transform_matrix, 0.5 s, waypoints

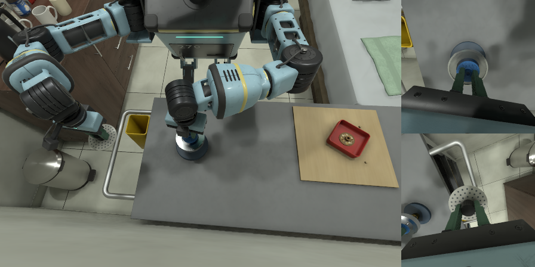R 547 -296 161, 0 0 -100, -12 -99 0, 29. L 513 -19 113, 0 0 -100, 21 98 0, 17. Base. Camera 763 59 709, -39 -6 -92, -5 100 -5
right matrix: 0.993 -0.122 -0.003 0.547 -0.122 -0.993 -0.001 -0.296 -0.003 0.002 -1.000 0.161; gripper: 0.029
left matrix: -0.978 0.209 0.001 0.513 0.209 0.978 -0.003 -0.019 -0.002 -0.003 -1.000 0.113; gripper: 0.017
base: 0.000 0.000 0.000

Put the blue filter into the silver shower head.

right matrix: 0.993 -0.122 -0.003 0.547 -0.122 -0.993 -0.001 -0.296 -0.002 0.002 -1.000 0.161; gripper: 0.000
left matrix: -0.979 0.204 -0.002 0.514 0.204 0.979 0.003 -0.019 0.002 0.003 -1.000 0.107; gripper: 0.012
